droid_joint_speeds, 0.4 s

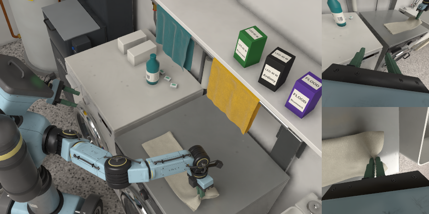R joints 52 131 -74 70 102 -82 -12, -29 -809 73, -18 -19 -96, -68 -69 26, 6. L joints 72 6 -60 129 -125 70 31, 270 -170 148, 17 -88 -45, -99 -15 -7, 58. Torso joints 115. Camera -727 -746 1422, 63 11 -77, 21 -98 3

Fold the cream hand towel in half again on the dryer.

[0.16, -0.16, -0.29, -0.31, -0.05, 0.17, -0.21, 0.96, 0.00, 0.00, 0.00, 0.00, 0.00, 0.00, 0.00, 0.47, 0.000]
